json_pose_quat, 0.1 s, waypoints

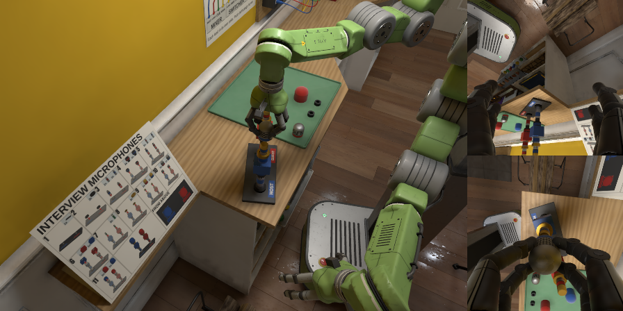R 473 162 288, 0 -1 -100, 98 -18 0, 19, tips 19 -17 146, 18 18 146, -18 16 146, -18 -16 146. L 305 503 179, 26 -43 -87, 85 52 0, 126, tips 18 74 147, 18 -74 147, -18 -74 147, -18 74 147. Base. Camera 435 830 946, 12 -64 -76, -98 -20 0
{"right": {"position": [0.473, 0.162, 0.288], "rotation": [0.002, 0.768, 0.641, -0.005], "gripper": 0.019, "thumb": [0.019, -0.017, 0.146], "index": [0.018, 0.018, 0.146], "middle": [-0.018, 0.016, 0.146], "ring": [-0.018, -0.016, 0.146]}, "left": {"position": [0.305, 0.503, 0.179], "rotation": [0.227, 0.471, 0.843, -0.126], "gripper": 0.126, "thumb": [0.018, 0.074, 0.147], "index": [0.018, -0.074, 0.147], "middle": [-0.018, -0.074, 0.147], "ring": [-0.018, 0.074, 0.147]}, "base": [0.000, 0.000, 0.000]}

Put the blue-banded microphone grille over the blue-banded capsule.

{"right": {"position": [0.473, 0.169, 0.281], "rotation": [0.000, 0.772, 0.636, 0.000], "gripper": 0.005, "thumb": [0.018, 0.001, 0.138], "index": [0.020, -0.009, 0.133], "middle": [-0.017, -0.010, 0.133], "ring": [-0.016, 0.012, 0.132]}, "left": {"position": [0.304, 0.502, 0.180], "rotation": [0.228, 0.477, 0.840, -0.125]}, "base": [0.001, 0.000, 0.000]}
